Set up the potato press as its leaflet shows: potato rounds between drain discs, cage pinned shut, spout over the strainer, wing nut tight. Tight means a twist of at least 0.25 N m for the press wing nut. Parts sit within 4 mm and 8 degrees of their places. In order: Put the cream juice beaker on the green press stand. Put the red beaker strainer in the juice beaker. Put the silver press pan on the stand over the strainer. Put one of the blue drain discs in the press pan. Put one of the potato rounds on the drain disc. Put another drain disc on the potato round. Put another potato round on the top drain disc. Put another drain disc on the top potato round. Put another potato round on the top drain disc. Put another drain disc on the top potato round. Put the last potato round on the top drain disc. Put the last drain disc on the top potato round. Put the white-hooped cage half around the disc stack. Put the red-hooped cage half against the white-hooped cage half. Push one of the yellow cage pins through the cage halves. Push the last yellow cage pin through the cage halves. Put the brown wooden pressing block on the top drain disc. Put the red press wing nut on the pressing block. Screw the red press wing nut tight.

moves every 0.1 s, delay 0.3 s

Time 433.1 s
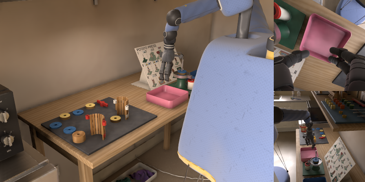C522 R537628624497600505468504405058t500459666i515540667m485539668e641505637

R451510490502485502500e454501499
R448511494502484501500e451504498
R447513496502484500500e449508498
R447513497502484500500e449508497
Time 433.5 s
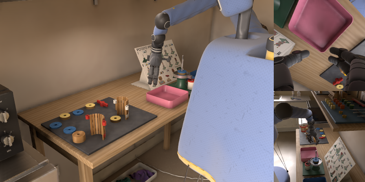C522 R517631618492599509490508401058t500459666i515540667m485539668e621504637

R448513496502484500500e450509495
R447512495502484500500e449509492
R446512494502485500500e449510490
R446511493502485500500e449510488
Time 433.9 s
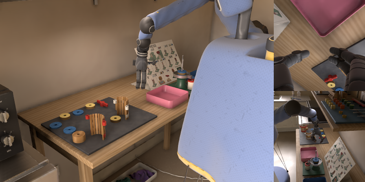C522 R496636616491599509512510401058t500459666i515540667m485539668e599504635

R448511492502485499500e451511486
R450506486501488499500e453510484
R453503479501492500500e455509482
R456500472500495500500e458507480
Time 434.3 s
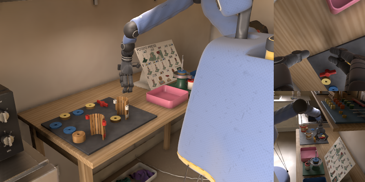C522 R474642614491599509534512407058t500459666i515540667m485539668e577507630

R458502468500496500500e458509479
R458502467500496500500e458510477
R459502469500496499500e459511477
R462504471497497497500e459514476
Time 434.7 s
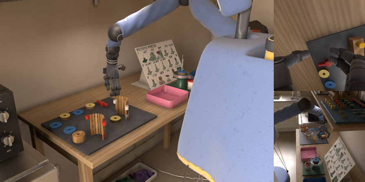C522 R455644606491599509546512412058t500459666i515540667m485539668e559510621

R467506474495499495500
R473507479495500495500
R480505485496500496500
R490503492
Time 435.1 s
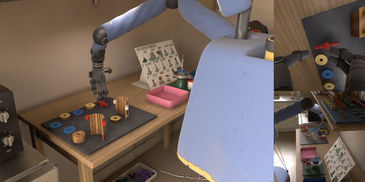C522 R438645593494600506551509414058t500459666i515540667m485539668e541513611

R497500496
hold
hold
hold
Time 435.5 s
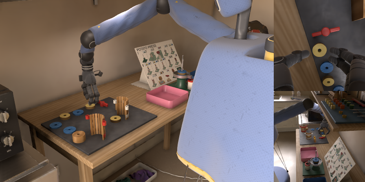C522 R430648587500600500551500414058t500459666i515540667m485539668e531519604

hold
hold
R500500500
hold
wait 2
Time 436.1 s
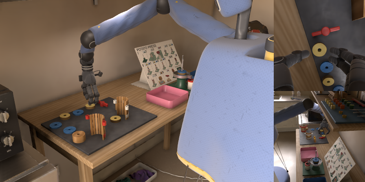C522 R430648587500600500551500414058t500459666i515540667m485539668e531518605

R500501499
R500504499
R500508499
R501510498
R501511498
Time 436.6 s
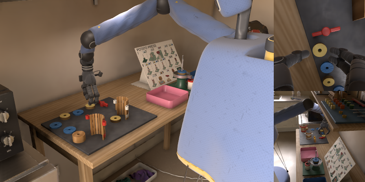C522 R430649587500600500551500414058t500459666i515540667m485539668e531519605

R500511499
R500508499
R500505499
R500502498
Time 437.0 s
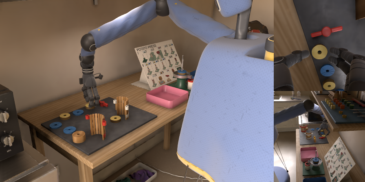C522 R430653587500600500551500414058t500459666i515540667m485539668e530522606

hold
hold
R500499499
hold
